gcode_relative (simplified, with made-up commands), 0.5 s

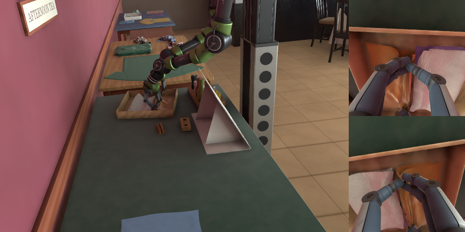R 407 -192 38, -1 0 -100, -97 23 1, 0, tips 0 -16 143, 12 -2 143, -12 -5 144. L 450 -14 38, -2 0 -100, 97 -23 -2, 0, tips 0 6 143, 12 -1 146, -12 -5 143. Base. Camera 460 1632 743, -7 -90 -42, -99 10 -7

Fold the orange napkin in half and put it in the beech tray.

T1 G91 G1 X0.7 Y0.0 Z-1.9
T2 G91 G1 X0.8 Y-0.2 Z-1.9
